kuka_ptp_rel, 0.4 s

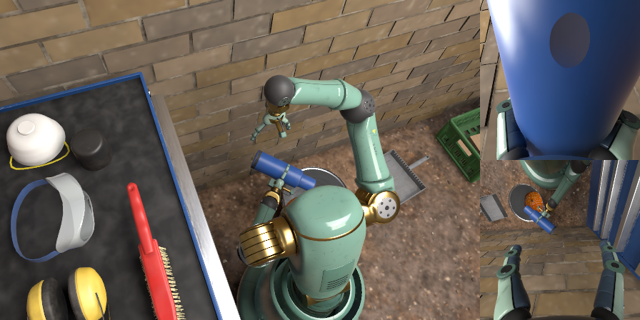R joints 151 4 -71 77 127 -115 -1, 353 59 887, 0 0 -100, 0 100 0, 83, tips 0 -50 96, 0 49 97. L joints 30 2 -45 62 -3 24 -1, 455 -108 370, 69 -72 0, 13 13 -98, 56, tips 0 39 92, 0 -27 96. Torso joints 5. Camera -103 346 1741, 42 -19 -89, -35 -94 4

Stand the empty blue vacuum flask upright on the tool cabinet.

L: PTP_REL {A1 -0.44, A2 0.00, A3 0.03, A4 1.98, A5 -1.44, A6 -1.65, A7 -2.35}
L: GRIP(41.0)
